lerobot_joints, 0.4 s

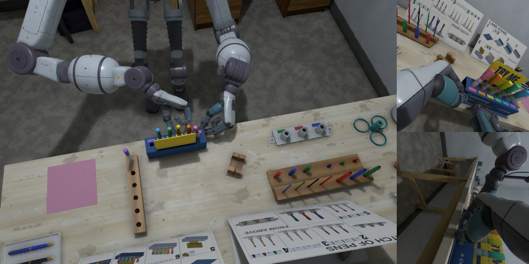R joints 78 31 -78 117 7 -40 -19, 662 147 17, 86 16 -49, -16 99 4, 7, tips 21 38 153, 24 77 154, 9 55 93. L joints 27 18 10 124 40 -65 58, 665 234 34, 35 -77 -53, -86 -49 14, 0, tips 22 -50 152, 25 -66 154, 9 -56 79. Torso joints 398. Base. Camera 1138 203 987, -44 1 -90, 1 100 1
{"right_j1.pos": 78.1, "right_j2.pos": 31.4, "right_j3.pos": -78.1, "right_j4.pos": 117.4, "right_j5.pos": 7.4, "right_j6.pos": -39.8, "right_j7.pos": -19.2, "right_grip.pos": 6, "right_thumb_x.pos": 21.0, "right_thumb_y.pos": 38.4, "right_thumb_z.pos": 153.4, "right_index_x.pos": 23.5, "right_index_y.pos": 77.3, "right_index_z.pos": 154.3, "right_middle_x.pos": 8.6, "right_middle_y.pos": 54.6, "right_middle_z.pos": 93.2, "left_j1.pos": 27.0, "left_j2.pos": 17.5, "left_j3.pos": 9.7, "left_j4.pos": 124.1, "left_j5.pos": 39.8, "left_j6.pos": -65.3, "left_j7.pos": 58.0, "left_grip.pos": 0, "left_thumb_x.pos": 22.5, "left_thumb_y.pos": -50.0, "left_thumb_z.pos": 152.4, "left_index_x.pos": 24.8, "left_index_y.pos": -66.4, "left_index_z.pos": 154.0, "left_middle_x.pos": 8.9, "left_middle_y.pos": -55.8, "left_middle_z.pos": 78.5, "t1.pos": 398.2, "forward.pos": 0.0, "left.pos": 0.0, "turn_left.pos": 0.0}

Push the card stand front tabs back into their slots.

{"right_j1.pos": 77.8, "right_j2.pos": 31.4, "right_j3.pos": -78.2, "right_j4.pos": 116.9, "right_j5.pos": 7.8, "right_j6.pos": -39.2, "right_j7.pos": -19.0, "right_grip.pos": 7, "right_thumb_x.pos": 32.0, "right_thumb_y.pos": 37.7, "right_thumb_z.pos": 154.0, "right_index_x.pos": 23.6, "right_index_y.pos": 77.7, "right_index_z.pos": 155.0, "right_middle_x.pos": 8.6, "right_middle_y.pos": 53.7, "right_middle_z.pos": 93.0, "left_j1.pos": 27.2, "left_j2.pos": 17.6, "left_j3.pos": 9.7, "left_j4.pos": 124.1, "left_j5.pos": 39.7, "left_j6.pos": -65.7, "left_j7.pos": 58.1, "left_grip.pos": 0, "left_thumb_x.pos": 32.7, "left_thumb_y.pos": -73.6, "left_thumb_z.pos": 142.5, "left_index_x.pos": 29.8, "left_index_y.pos": -43.7, "left_index_z.pos": 143.4, "left_middle_x.pos": 8.9, "left_middle_y.pos": -55.8, "left_middle_z.pos": 78.4, "t1.pos": 397.8, "forward.pos": 0.0, "left.pos": 0.0, "turn_left.pos": 0.0}
